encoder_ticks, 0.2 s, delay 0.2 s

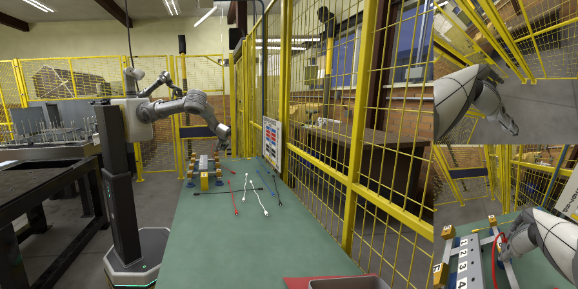R joints 19 100 -46 126 112 -19 12, 462 -373 982, -16 53 -83, 97 22 -5, 2, tips 18 38 122, 19 62 124, 7 49 68, -11 47 60. L joints 77 73 -35 124 81 -101 65, 577 264 1341, 0 0 -100, -100 0 0, 73, tips 9 10 133, 17 -112 134, 7 -47 81, -11 -44 72. Torso joints 792. Base. Camera -522 -1493 1369, 64 73 -22, 74 -67 -4
2269,3189,1522,3483,3327,1836,2186,2,18,38,122,19,62,124,7,49,68,-11,47,60,2929,2879,1654,3464,2975,899,2788,73,9,10,133,17,-112,134,7,-47,81,-11,-44,72,792,0,0,2048

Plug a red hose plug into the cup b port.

2260,3174,1520,3473,3330,1835,2170,0,19,44,120,20,57,122,7,49,68,-11,47,60,2929,2879,1654,3465,2975,899,2788,73,9,10,133,17,-112,135,7,-47,81,-11,-44,72,792,0,0,2048
